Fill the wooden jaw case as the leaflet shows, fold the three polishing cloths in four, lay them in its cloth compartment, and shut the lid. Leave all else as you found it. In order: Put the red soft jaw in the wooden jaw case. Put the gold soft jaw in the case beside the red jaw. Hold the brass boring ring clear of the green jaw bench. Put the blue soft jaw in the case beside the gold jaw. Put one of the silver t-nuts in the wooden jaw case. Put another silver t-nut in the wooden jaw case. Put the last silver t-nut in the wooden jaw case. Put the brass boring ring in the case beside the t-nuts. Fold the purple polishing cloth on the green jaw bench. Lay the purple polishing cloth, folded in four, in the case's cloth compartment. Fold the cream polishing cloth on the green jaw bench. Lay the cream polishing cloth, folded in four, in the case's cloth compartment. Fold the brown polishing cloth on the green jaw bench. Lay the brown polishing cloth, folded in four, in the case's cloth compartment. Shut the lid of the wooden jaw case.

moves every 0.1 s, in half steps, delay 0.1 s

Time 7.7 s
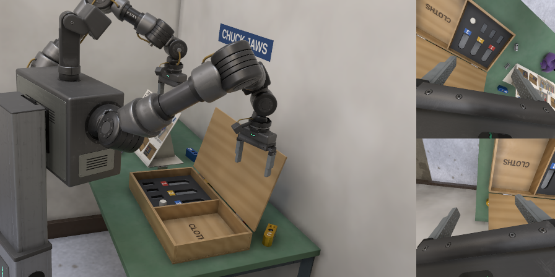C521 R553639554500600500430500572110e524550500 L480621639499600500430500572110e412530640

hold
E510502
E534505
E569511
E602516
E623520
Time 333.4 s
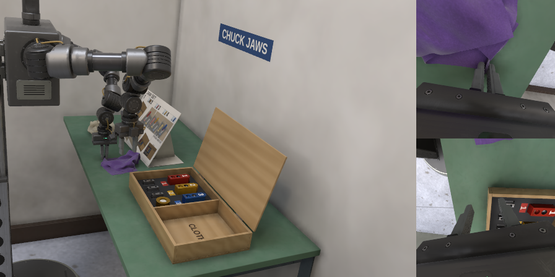C521 R439683658500600501577500564050e466577617 L401722721500600500407500462008e395619773

hold
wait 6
L502500501
L502496501
L500490503
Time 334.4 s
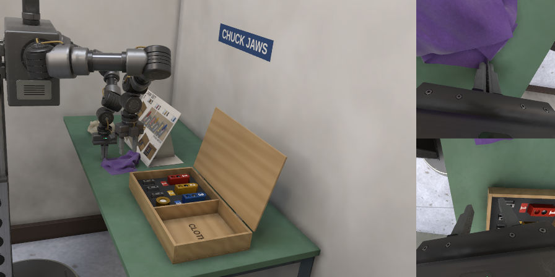C521 R439683658500600501577500564050e466577617 L401722721500600500407500462002e395619773

L499484502
L498480503499500502500
L496476505
L495476511497500500500
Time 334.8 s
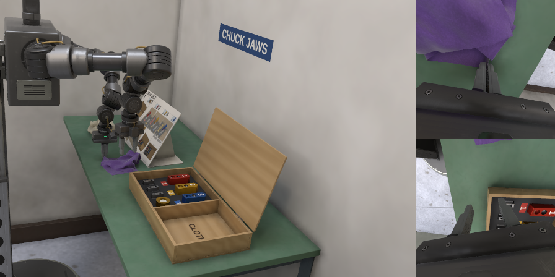C521 R439683658500600501577500564050e466577617 L401720722500600500407500463002e395617774

L491476516497500498500
L488480523494498498500
L483480530492496497500
L481482533491496496500
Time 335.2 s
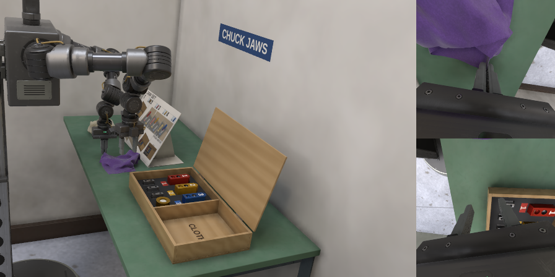C521 R439683658500600501577500564050e466577616 L399715725501600497408500462002e391613781

L479482536489498495500
L478482534488498496500
L477482535488498496500
L478482534489496495500
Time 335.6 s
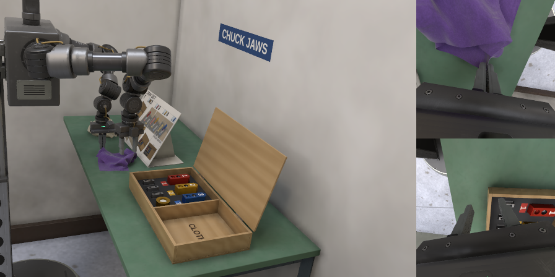C521 R439683658500600501577500564050e466577616 L396712731504600491408500460002e384612790

L480482535489496495500
L481484533491498496500
L483486527492498497500
L486490519494498498500
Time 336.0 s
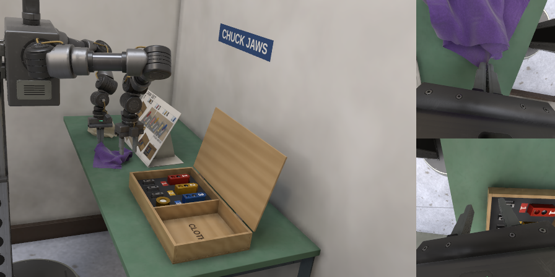C521 R439683658500600501577500564050e466577616 L392709737507599484409500459002e373609800

L493492513496498499500
L498496506
hold
hold
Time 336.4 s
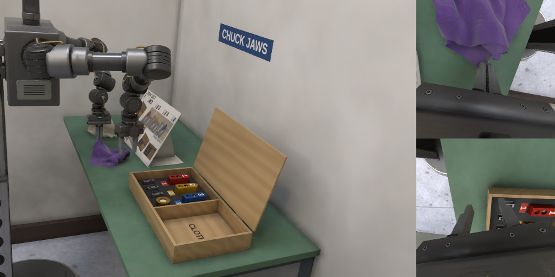C521 R439683658500600501577500564050e466577616 L391707740508598481409499458002e367608804

R495504504500502500500 L498500499498500499500
R489508509500506500500 L498500499497500498500
R477516518500512500500 L499500502494500495500
R467524525498516499500 L499500502491500496500
